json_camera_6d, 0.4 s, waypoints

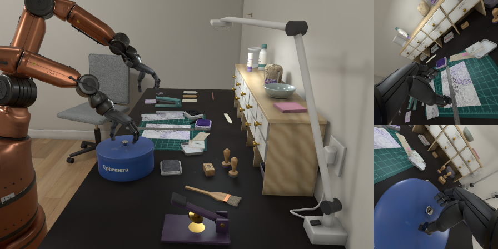R -216 48 1067, -1 92 39, 100 4 -7, 65, tips 13 -1 104, 17 77 105, 3 76 105, -11 75 102. L -162 -150 1290, 0 93 36, -91 14 -39, 59, tips 13 -4 105, 18 -75 106, 3 -75 105, -11 -75 103. Camera 1291, 1 -93 -35
{"right": {"position": [-0.216, 0.048, 1.067], "rotation": [0.080, -0.383, 0.920, 0.997, 0.037, -0.071], "gripper": 0.065, "thumb": [0.013, -0.001, 0.104], "index": [0.017, 0.077, 0.105], "middle": [0.003, 0.076, 0.105], "ring": [-0.011, 0.075, 0.102]}, "left": {"position": [-0.162, -0.150, 1.290], "rotation": [0.415, 0.325, -0.850, -0.910, 0.144, -0.390], "gripper": 0.059, "thumb": [0.013, -0.004, 0.105], "index": [0.018, -0.075, 0.106], "middle": [0.003, -0.075, 0.105], "ring": [-0.011, -0.075, 0.103]}}

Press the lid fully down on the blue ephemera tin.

{"right": {"position": [-0.227, -0.006, 1.015], "rotation": [0.080, -0.370, 0.926, 0.997, 0.038, -0.071], "gripper": 0.061, "thumb": [0.013, 0.002, 0.105], "index": [0.018, 0.077, 0.105], "middle": [0.003, 0.077, 0.105], "ring": [-0.011, 0.076, 0.102]}, "left": {"position": [-0.162, -0.150, 1.290], "rotation": [0.415, 0.325, -0.850, -0.910, 0.144, -0.390], "gripper": 0.059, "thumb": [0.013, -0.004, 0.105], "index": [0.018, -0.075, 0.106], "middle": [0.003, -0.076, 0.105], "ring": [-0.011, -0.075, 0.102]}}
